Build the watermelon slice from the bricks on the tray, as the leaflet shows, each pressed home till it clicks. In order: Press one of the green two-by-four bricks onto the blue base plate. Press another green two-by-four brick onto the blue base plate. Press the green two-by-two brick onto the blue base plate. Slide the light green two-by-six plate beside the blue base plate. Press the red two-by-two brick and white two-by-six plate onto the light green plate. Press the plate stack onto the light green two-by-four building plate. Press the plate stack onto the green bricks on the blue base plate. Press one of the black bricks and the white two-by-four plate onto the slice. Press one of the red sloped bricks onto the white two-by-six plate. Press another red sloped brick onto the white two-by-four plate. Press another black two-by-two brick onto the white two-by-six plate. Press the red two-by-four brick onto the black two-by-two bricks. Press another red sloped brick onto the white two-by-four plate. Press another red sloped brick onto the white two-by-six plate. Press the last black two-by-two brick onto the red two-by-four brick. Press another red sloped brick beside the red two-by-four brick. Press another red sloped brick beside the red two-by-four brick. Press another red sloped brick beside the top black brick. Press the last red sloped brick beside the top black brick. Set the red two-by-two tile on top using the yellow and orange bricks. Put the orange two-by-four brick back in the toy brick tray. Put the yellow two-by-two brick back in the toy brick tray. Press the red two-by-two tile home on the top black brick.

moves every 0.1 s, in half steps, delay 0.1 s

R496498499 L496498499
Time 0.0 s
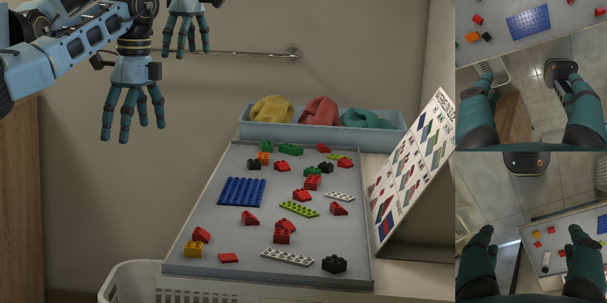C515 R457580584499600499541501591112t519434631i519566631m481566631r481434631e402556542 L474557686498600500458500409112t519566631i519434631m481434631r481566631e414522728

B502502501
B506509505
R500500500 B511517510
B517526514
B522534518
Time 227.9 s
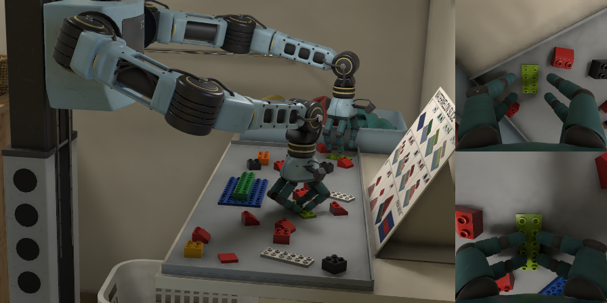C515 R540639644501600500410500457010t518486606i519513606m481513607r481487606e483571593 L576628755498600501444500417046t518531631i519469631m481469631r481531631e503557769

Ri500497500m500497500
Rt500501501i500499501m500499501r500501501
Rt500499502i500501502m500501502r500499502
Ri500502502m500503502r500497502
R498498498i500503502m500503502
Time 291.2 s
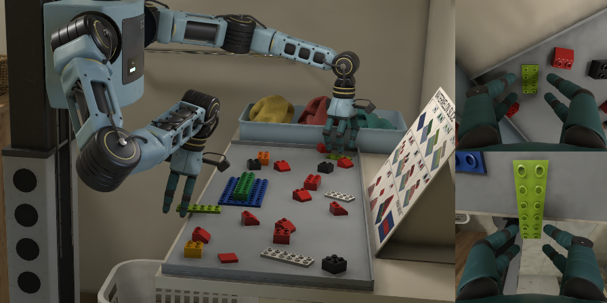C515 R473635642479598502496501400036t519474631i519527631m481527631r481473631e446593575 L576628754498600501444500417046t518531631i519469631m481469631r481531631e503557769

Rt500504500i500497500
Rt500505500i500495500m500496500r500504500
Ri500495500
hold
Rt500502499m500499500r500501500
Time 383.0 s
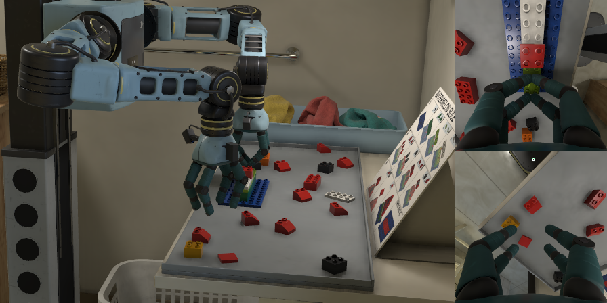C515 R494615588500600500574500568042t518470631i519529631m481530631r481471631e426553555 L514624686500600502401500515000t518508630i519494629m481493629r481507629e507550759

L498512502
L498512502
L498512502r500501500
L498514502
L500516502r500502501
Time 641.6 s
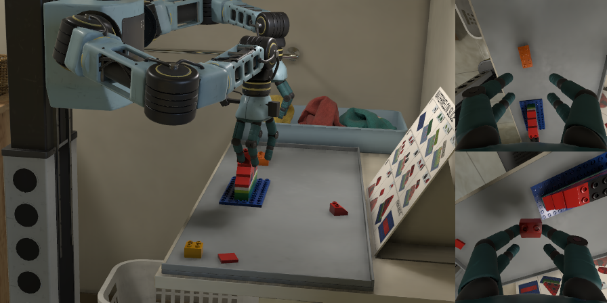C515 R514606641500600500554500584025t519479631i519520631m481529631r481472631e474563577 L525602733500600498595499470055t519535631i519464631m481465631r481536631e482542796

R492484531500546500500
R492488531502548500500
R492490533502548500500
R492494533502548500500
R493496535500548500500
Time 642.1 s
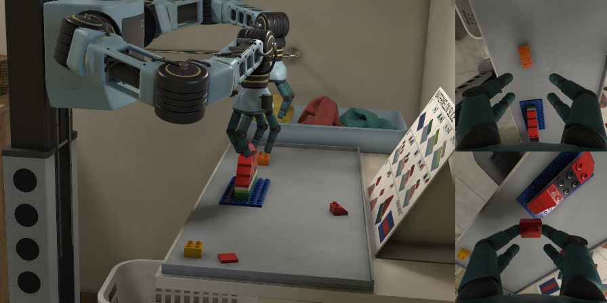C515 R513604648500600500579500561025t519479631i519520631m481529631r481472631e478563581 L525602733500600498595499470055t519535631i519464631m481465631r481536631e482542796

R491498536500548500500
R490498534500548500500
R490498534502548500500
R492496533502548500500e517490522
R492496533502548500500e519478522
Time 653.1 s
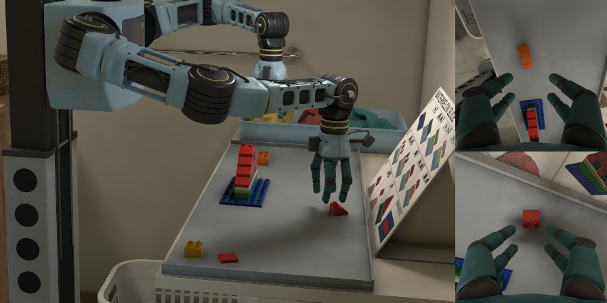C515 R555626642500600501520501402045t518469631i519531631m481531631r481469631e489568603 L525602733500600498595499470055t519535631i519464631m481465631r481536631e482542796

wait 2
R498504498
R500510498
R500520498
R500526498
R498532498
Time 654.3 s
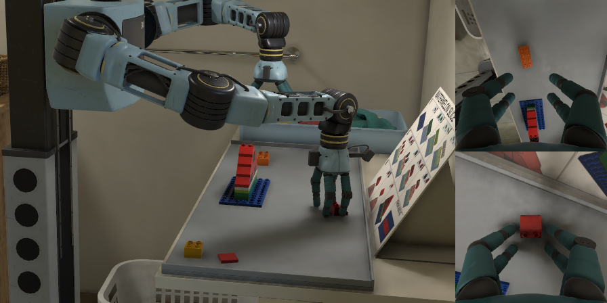C515 R556634642500600501520501402045t518469631i519531631m481531631r481469631e489571606 L525602733500600498595499470055t519535631i519464631m481465631r481536631e482542796

hold
R498500498
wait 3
Rt500505500i500495500m500495500r500505500
hold
Rm500495500r500505500
Rt500505500i500495500m500494500r500505500
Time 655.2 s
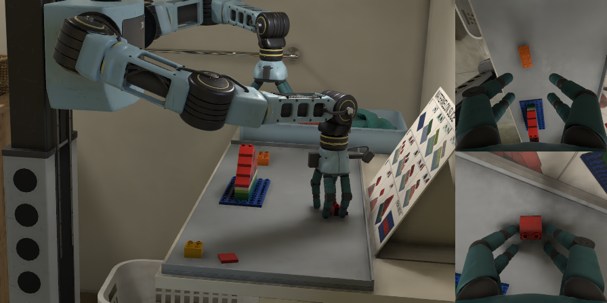C515 R556634642500600501520501402040t518472631i519528631m481528631r481472631e488571606 L525602733500600498595499470055t519535631i519464631m481465631r481536631e482542796

Rt500504500i500495500m500495500r500505500
Rt500504500i500495500m500494500r500505500
Rt500504500i500495500m500494500r500505500
Rt500499500i500501500m500494500r500505500
Rt500499500i500501500m500494500r500505500
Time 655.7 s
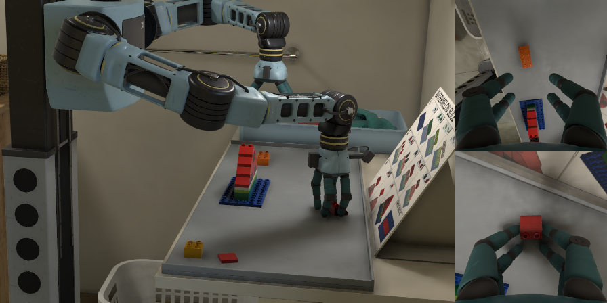C515 R556634642500600501520501402029t518477631i519523631m481521631r481478631e488571606 L525602733500600498595499470055t519535631i519464631m481465631r481536631e482542796

Rm500494500r500505500
Rm500494500r500505500
Rm500494500r500505500
Rm500494500r500505500
Rm500494500r500505500
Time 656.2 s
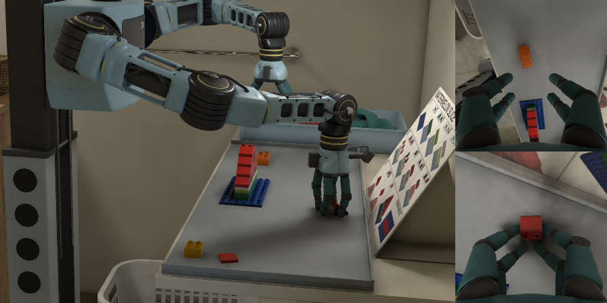C515 R556634642500600501520501402031t518476631i519524631m481512631r481485631e488571606 L525602733500600498595499470055t519535631i519464631m481465631r481536631e482542796

Rm500494500r500505500
Rm500495500r500505500
Rr500505500
Rr500505500
Rt500504499i500493498m500493497r500506497
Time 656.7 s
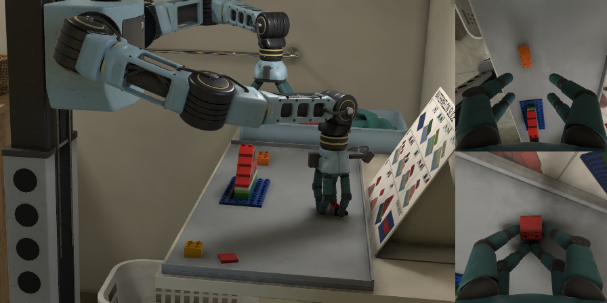C515 R556634642500600501520501402031t518476631i519524631m481506632r481492632e488571606 L525602733500600498595499470055t519535631i519464631m481465631r481536631e482542796

Rt500514496i500479493m500480489r500519490
Rt500502500i500498500m500498499r500503499
R498494498t500510497i500485495m500483491r500517492
R498490498t500520492i500470486m500470479r500531480
R498484498t500528486i500459475m500461467r500540468
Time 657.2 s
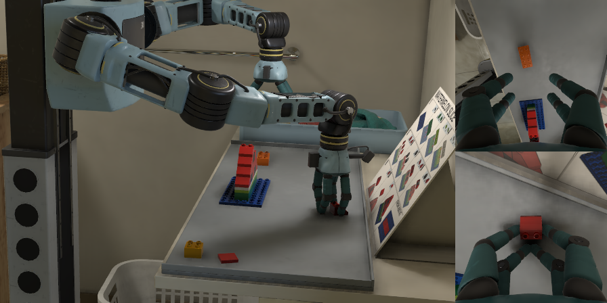C515 R556634642500600501520501402027t518479631i519522631m481505631r481494631e489571606 L525602733500600498595499470055t519535631i519464631m481465631r481536631e482542796

R496478499
R496472499i500459475m500461467
R498468498t500525488e504480497
R498466500
R498466498
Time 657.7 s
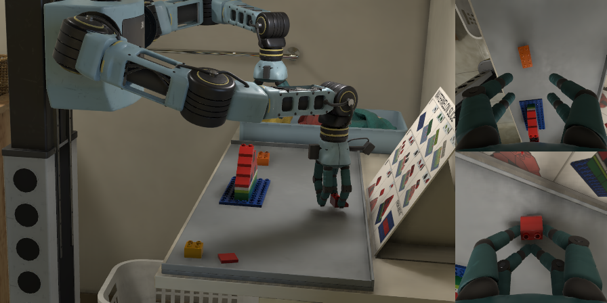C515 R556629642500600501520501402025t518480629i519521631m481504631r481495631e489570604 L525602733500600498595499470055t519535631i519464631m481465631r481536631e482542796

R498476498
hold
hold
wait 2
Rt501524491m500492494r500506495
Rm500508500r500491501
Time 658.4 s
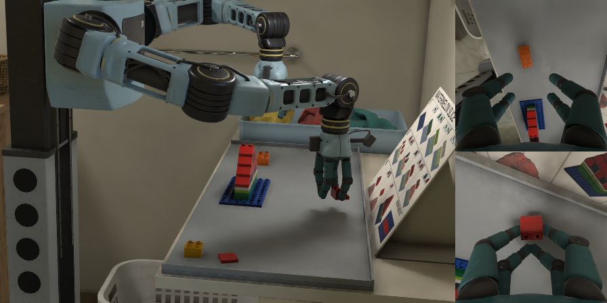C515 R556625642500600501520501402025t518480629i519521631m481504631r481495631e489567604 L525602733500600498595499470055t519535631i519464631m481465631r481536631e482542796

Rm500508500r500491501
Rm500510501r500489501
Rt499525489m500511501r500488501
Rm500512501r500488501
Rm500512501r500488501
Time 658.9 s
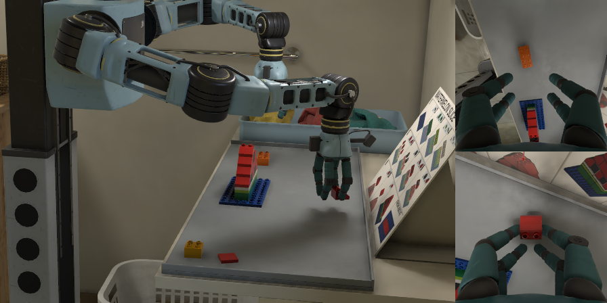C515 R556625642500600501520501402025t519479631i519520631m481514631r481484632e489567604 L525602733500600498595499470055t519535631i519464631m481465631r481536631e482542796

Rm500513501r500488501
hold
hold
hold
hold
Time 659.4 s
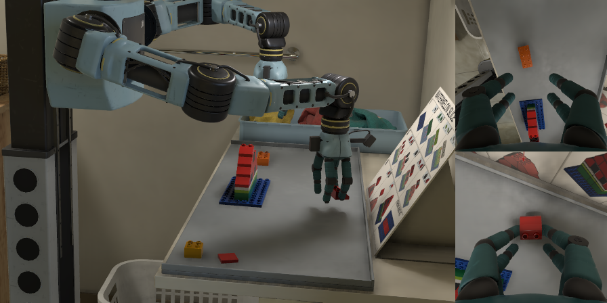C515 R556625642500600501520501402025t518479630i519520631m481529633r481469633e489567604 L525602733500600498595499470055t519535631i519464631m481465631r481536631e482542796

R490482503500494500500
R481464511500488500500
R472440520500480500500
R463424527500474500500
R454424530500466500500
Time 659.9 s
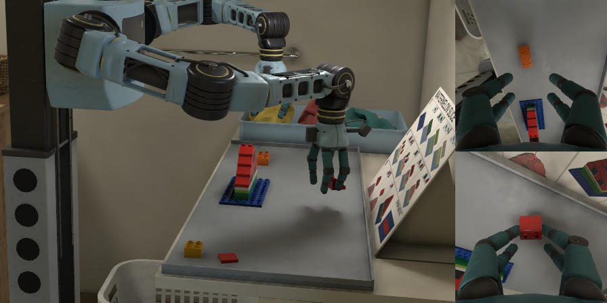C515 R553619644500600501528501404025t518479630i519520631m481530633r481469633e489566602 L525602733500600498595499470055t519535631i519464631m481465631r481536631e482542796

R446430535500460500500
R439444538500454502500
R435454543500452502500
R433462545500450502500e499486492
R431464545500450502500
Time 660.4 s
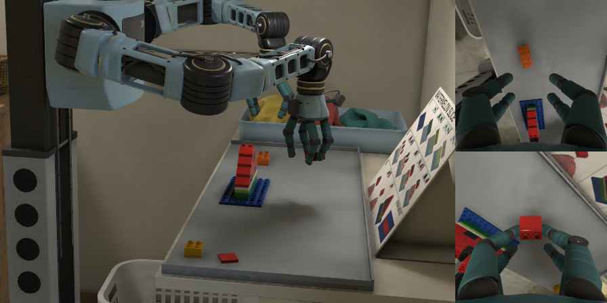C515 R542606652501600501555500416025t518479630i519520631m481530633r481469633e488562598 L525602733500600498595499470055t519535631i519464631m481465631r481536631e482542796

R429470546500450502500
R429476546502450502500
R429486546502448502500
R429492546502448502500
R430498548500450502500
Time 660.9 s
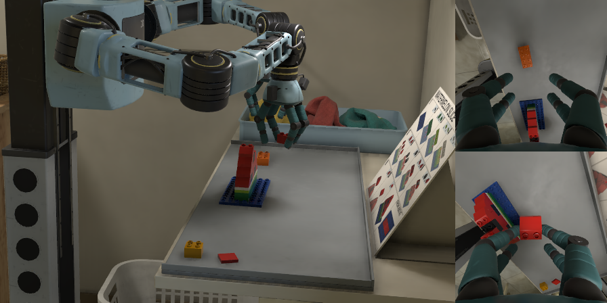C515 R527601662501600501581500442025t518479630i519520631m481530633r481469633e488561597 L525602733500600498595499470055t519535631i519464631m481465631r481536631e482542796

R430502548500450502500
R432510547500450502500
R435518543500452502500
R448528535502462502500
R463532523502472502500
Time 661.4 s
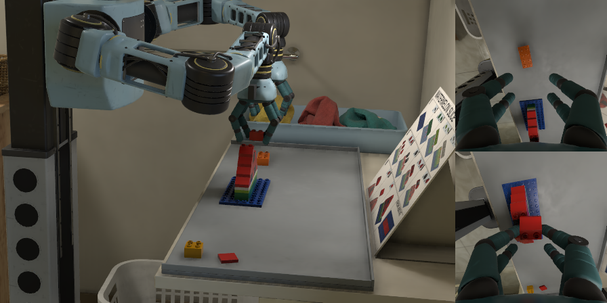C515 R514603672499600501596501474025t518479630i519520631m481530633r481469633e489563600 L525602733500600498595499470055t519535631i519464631m481465631r481536631e482542796

R480526513
R489514506500492500500
hold
hold
hold
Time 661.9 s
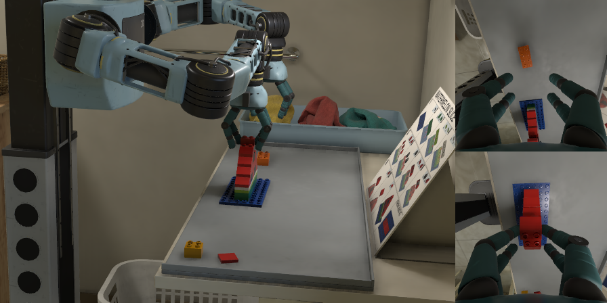C515 R510607674499600502599501483025t518479630i519520631m481530633r481469633e489565601 L525602733500600498595499470055t519535631i519464631m481465631r481536631e482542796

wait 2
R499502494502500500500
R501504492
R499506492
R499508492
R497508492
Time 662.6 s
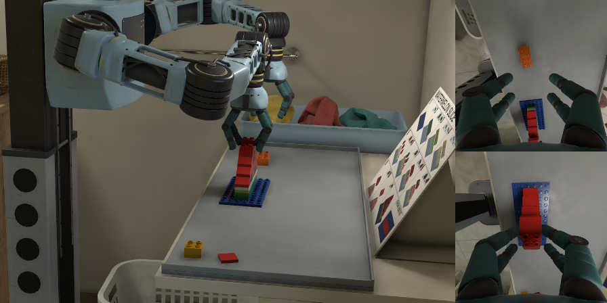C515 R511608673499600502599501483025t518479630i519520631m481530633r481469633e488566601 L525602733500600498595499470055t519535631i519464631m481465631r481536631e482542796

R497506492
R497504492
hold
hold
hold
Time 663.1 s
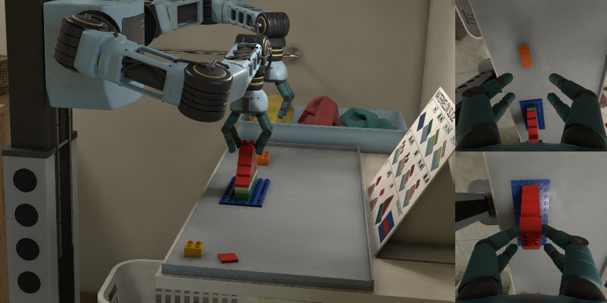C515 R511609672499600502599501483025t518479630i519520631m481530633r481469633e488566599 L525602733500600498595499470055t519535631i519464631m481465631r481536631e482542796

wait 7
R498500498500502502500
R496500499
hold
hold
R498500498
hold
R498502498
R498502498
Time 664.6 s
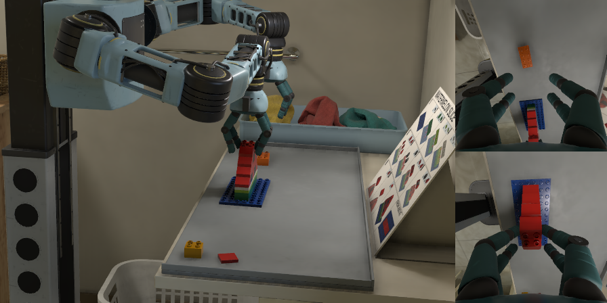C515 R510609672498600502598502482025t518479630i519520631m481530633r481469633e488566599 L525602733500600498595499470055t519535631i519464631m481465631r481536631e482542796

R498502498
R498504498
Re502496498
R498506498
hold
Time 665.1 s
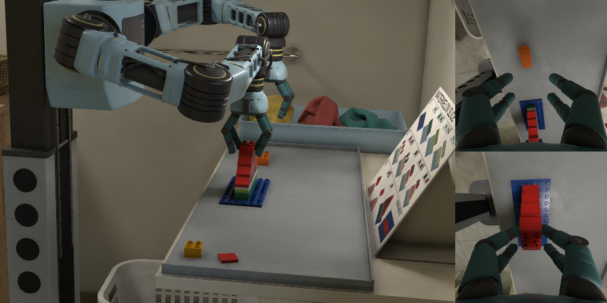C515 R510610672498600503598502482025t518479630i519520630m481530633r481469633e488566599 L525602733500600498595499470055t519535631i519464631m481465631r481536631e482542796

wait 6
R498506498
R498510498
R498512498
R498514498
R498516498
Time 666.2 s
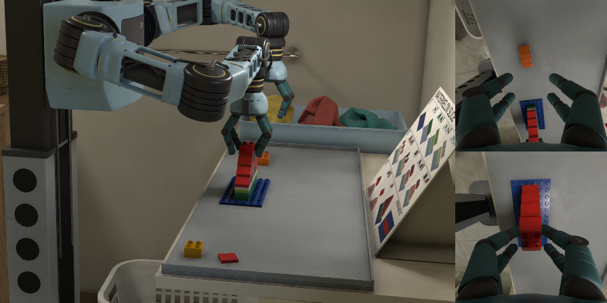C515 R510610672498600503598502482025t518479630i519520630m481530633r481469633e488566599 L525602733500600498595499470055t519535631i519464631m481465631r481536631e482542796

R498516498
R498518498
R498520498
hold
hold
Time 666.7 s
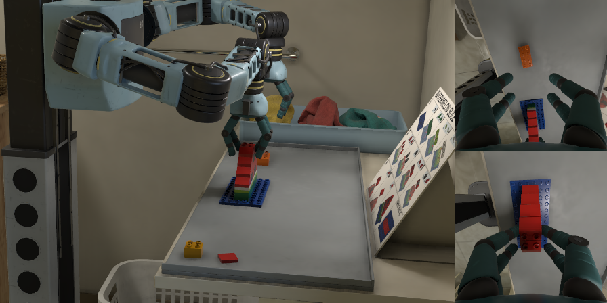C515 R511611672499600504598502482024t518479630i519519630m481530633r481469633e488567599 L525602733500600498595499470055t519535631i519464631m481465631r481536631e482542796

hold
hold
R496518499
hold
hold
R496520499
R496524499
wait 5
R498516498t500513496i500478491m500506500r500495500
R498510498t500501500i500500501m500499500r500499500
R498504498t500498500i500502500m500502500r500498500
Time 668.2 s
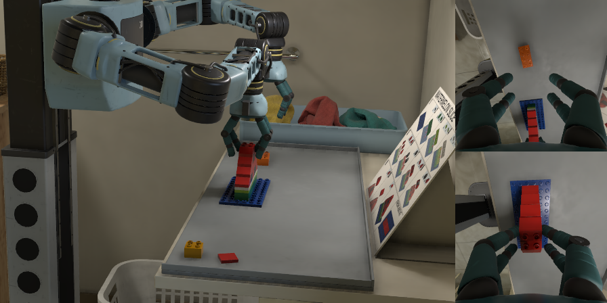C515 R510611672499600504598502482025t518479630i519520630m481532633r481467633e487567598 L525602733500600498595499470055t519535631i519464631m481465631r481536631e482542796

R498500498t500496500i500504500m500502500r500497500
R498494498t500490500i500510500m500506499r500495499
R496494499t501489501i500512501m500503499r500499499
R496494499i500509501m500501499
R498494500t501496501m500499499r500503499
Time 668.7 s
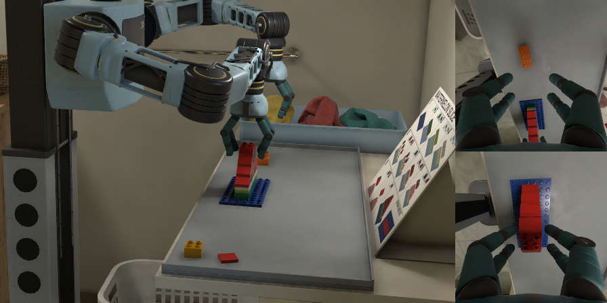C515 R510611672498600502598502482046t518468631i519530631m481535632r481464632e488567599 L525602733500600498595499470055t519535631i519464631m481465631r481536631e482542796

R498484500
R498474498t500501500
R498460498t500501500m500499500
R498454498
R498464498
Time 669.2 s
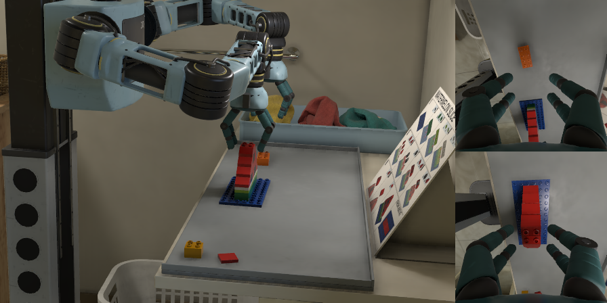C515 R510606672498600502598502482050t519466631i519533631m481534631r481466631e488565599 L525602733500600498595499470055t519535631i519464631m481465631r481536631e482542796

hold
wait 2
R498498498
hold
hold
R497498492500494500500t500503499i500496499m500495499r500505499
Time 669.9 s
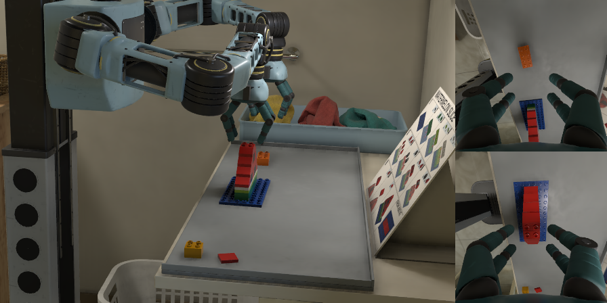C515 R510603672498600502598502482050t519467631i519533631m481533631r481466631e489563600 L525602733500600498595499470055t519535631i519464631m481465631r481536631e482542796

R496498486500484498500t500511498i500484497m500483497r500517497
R497496476500472498500t500505499i500493499m500493499r500507499
R496496468502462498500t500513497i500481495m500481495r500519495
R497496460500456500500t500496501i500506502m500507501r500494501
R496496454500452500500
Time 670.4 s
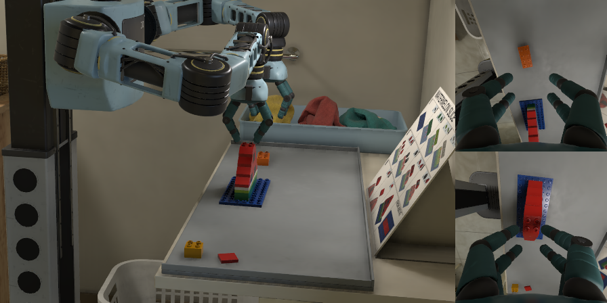C515 R510602668499600502600501499026t519477629i519520628m481519629r481480629e488563597 L525602733500600498595499470055t519535631i519464631m481465631r481536631e482542796

R494498442500452500500
R493502430500452500500m500506501e468490444
R493504416500452500500
R494506406500452500500
R493506398498452500500
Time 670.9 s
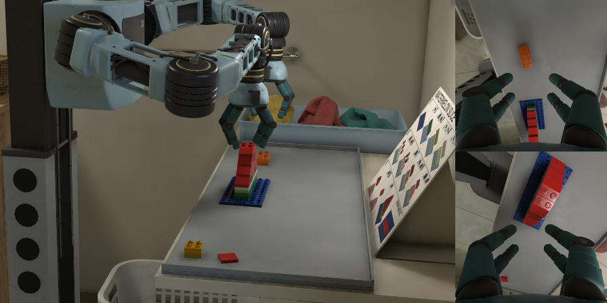C515 R510603655498600502594501533043t519470631i519529631m481529631r481471631e482562586 L525602733500600498595499470055t519535631i519464631m481465631r481536631e482542796

R492506396498452500500
R494506396498452500500
R494506396500452500500
R494506396500452500500
R492508396498452498500
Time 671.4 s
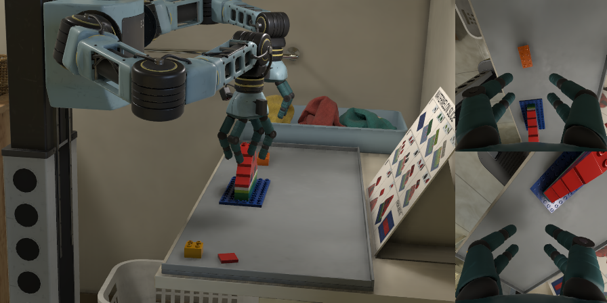C515 R509604633498600502577500564043t519470631i519529631m481530631r481470631e469560571 L525602733500600498595499470055t519535631i519464631m481465631r481536631e482542796

R493510398498452498500
R493512400498450498500
R493518400498450500500
R493524402498452500500
R494532406498452500500
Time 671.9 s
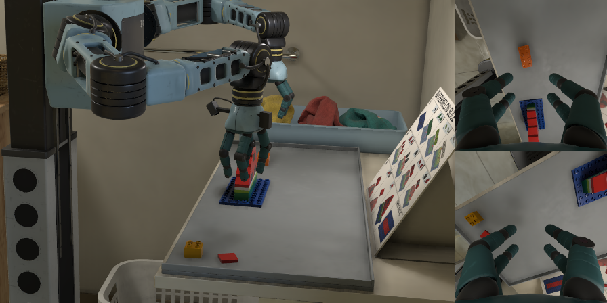C515 R508607612499600501550500587043t519470631i519529631m481530631r481470631e453558561 L525602732500600498595499470055t519535631i519464631m481465631r481536631e482542796

R494538410500452498500
R494542410500452498500
R492544410498452498500
R492544410498452498500
R490544412498450498500
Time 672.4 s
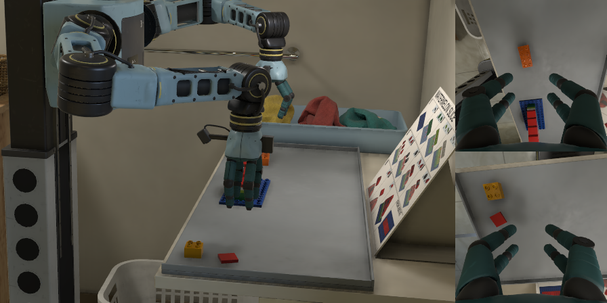C515 R508615592499600500517500599043t519470631i519529631m481530631r481470631e441557557 L525602732500600498595499470055t519535631i519464631m481465631r481536631e482542796

R493546416498452498500
R494548424498452500500
R496544440498460500500
R497536460500468498500
R497520478
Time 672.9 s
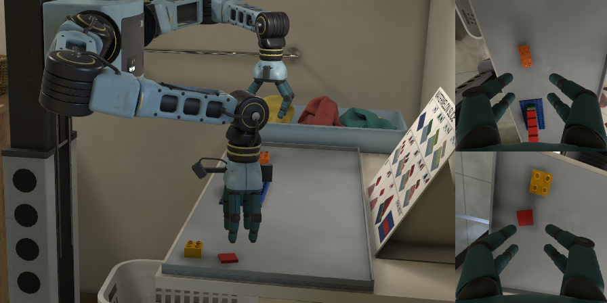C515 R507625577499600500484500599043t519470631i519529631m481530631r481470631e435556556 L525602732500600498595499470055t519535631i519464631m481465631r481536631e482542796

R497510490500490498500
hold
hold
hold
R498498502
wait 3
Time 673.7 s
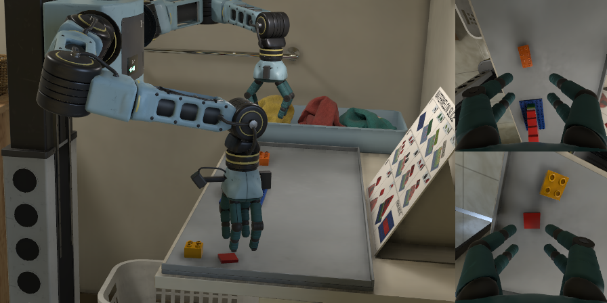C515 R507627575500600500478500597043t519470631i519529631m481530631r481470631e434556556 L525602732500600498595499470055t519535631i519464631m481465631r481536631e482542796

hold
hold
R498498502
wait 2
R498502502500500498500t500502500i500496499m500497500r500503500
R496506503501500496500t500507499i500489498m500489498r500511498
R496514503501500490500t500503500i500495499m500495500r500505500
R494518503502498488500t500500501i500501500m500501500r500499500
R494522503t500497501i500505501
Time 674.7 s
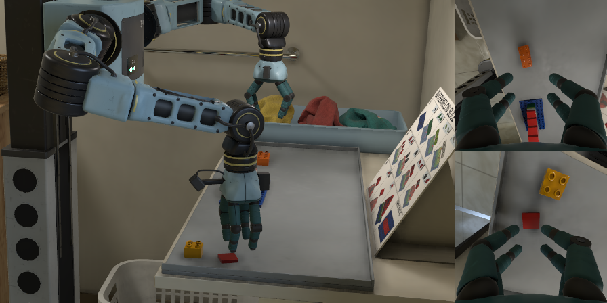C515 R507629575503600500478500597032t519474631i519523630m481523630r481477630e433556556 L525602732500600498595499470055t519535631i519464631m481465631r481536631e482542796

R494522501
R498520500
R498514500
hold
R498502500
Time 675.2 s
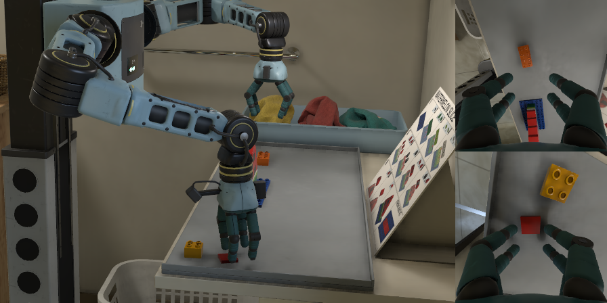C515 R506633575506600501477500597040t519472631i519528631m481528631r481472631e432556556 L525602732500600498595499470055t519535631i519464631m481465631r481536631e482542796

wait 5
R498500500
R498502500
hold
hold
R498500500
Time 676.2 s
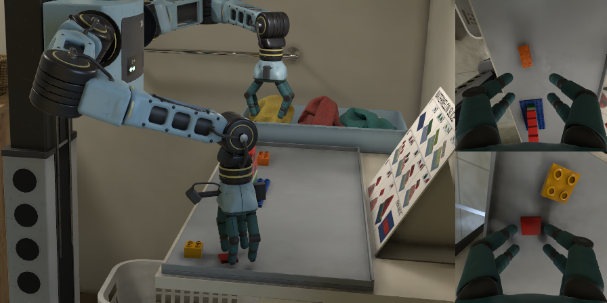C515 R506633575506600501477500597040t519472631i519528631m481528631r481472631e432556556 L525602732500600498595499470055t519535631i519464631m481465631r481536631e482542796

hold
hold
R498500500
hold
hold
hold
R498500502
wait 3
R500500500
hold
hold
R498500500
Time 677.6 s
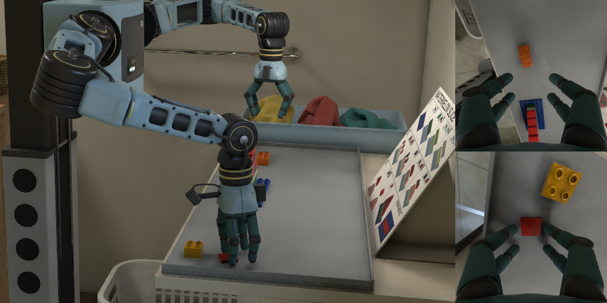C515 R506634575506600501477500597040t519472631i519528631m481528631r481472631e432557556 L525602732500600498595499470055t519535631i519464631m481465631r481536631e482542796

hold
hold
hold
R498500500
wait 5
Rt500500499
hold
hold
hold
Rt500504501i500495500m500496501r500504501
hold
Rm500496500r500504500
Rt500505500i500495500m500495500r500506500
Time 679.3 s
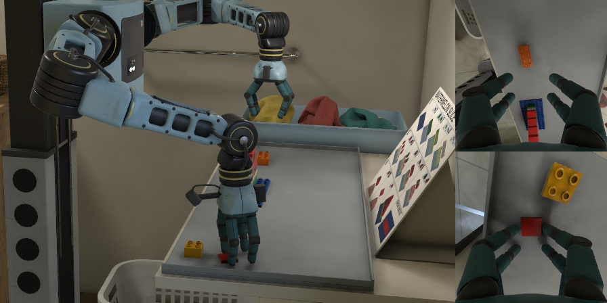C515 R506634575506600501477500597034t519474631i519525631m481525631r481475631e432557556 L525602732500600498595499470055t519535631i519464631m481465631r481536631e482542796

Rt500506500i500495500m500494500r500506500
Ri500495500
Ri500495500m500495500r500505500
Rt500501500i500500499m500494500r500506500
Rm500494500r500506500
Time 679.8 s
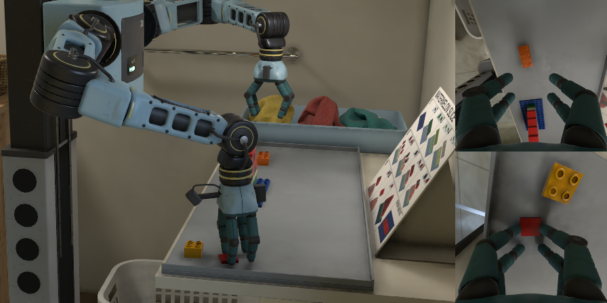C515 R506634575506600501477501597027t519478632i519520632m481518631r481482631e432557556 L525602732500600498595499470055t519535631i519464631m481465631r481536631e482542796

Ri500501500m500494500r500506500
Rm500494500r500506500
Rm500494500r500506500
Rm500494500r500506500
Rm500494500r500506500
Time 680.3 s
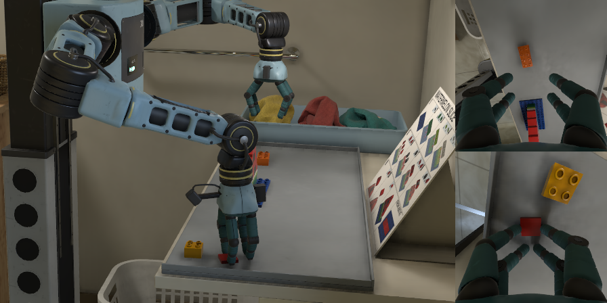C515 R506634575506600501477501597028t519477632i519522632m481510631r481490631e432557556 L525602732500600498595499470055t519535631i519464631m481465631r481536631e482542796

Rt500503499i500497499m500498499r500502499
R498500502t500504498i500495498m500498498r500502498
R498498502t500505499i500494499m500497498r500503498
R498496502i500495499
R498492500
R498490500i500497499
R498490500
